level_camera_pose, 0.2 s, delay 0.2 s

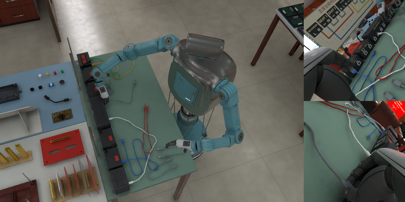R -259 1756 1124, -5 100 -6, 44 -3 -90, 10, tips 19 33 124, 21 59 125, 5 57 126. L 220 1612 703, -29 96 6, 94 30 -18, 96, tips 15 12 123, 21 -106 124, 4 -106 125. Base. Camera 1795, 4 84 54, 100 -4 0
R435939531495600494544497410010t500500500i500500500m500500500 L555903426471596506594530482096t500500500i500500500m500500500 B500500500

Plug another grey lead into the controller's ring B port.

R436933532495600494536497407015t500497500i500503500m500503500 L555903426471596506594529482096
